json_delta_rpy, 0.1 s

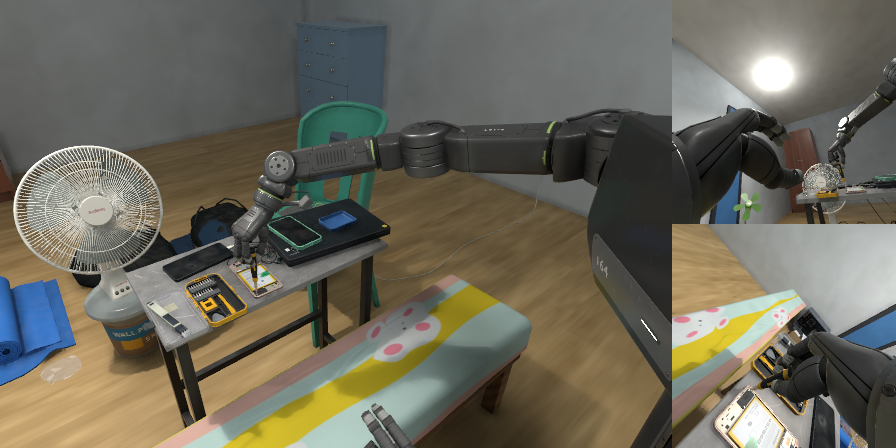R 680 -277 99, 5 2 -100, 59 81 4, 5, tips 12 31 104, 20 48 105, 4 49 105, -8 36 46, -19 35 42. L 399 83 109, 53 -82 -19, -42 -7 -90, 41, tips 12 -13 105, 20 -66 106, 5 -66 105, -8 -34 55, -18 -33 50. Camera 416 414 602, 11 -86 -50, -99 -12 0

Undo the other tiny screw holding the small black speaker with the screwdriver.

{"right": {"position": {"x": -0.1, "y": 0.4, "z": 0.6}, "rotation": {"roll": -0.4, "pitch": 0.3, "yaw": -8.6}, "grip": 0.00, "thumb": {"thumb_x": 0.3, "thumb_y": -1.8, "thumb_z": 1.2}}, "left": {"position": {"x": 0.0, "y": 0.1, "z": 0.0}}}
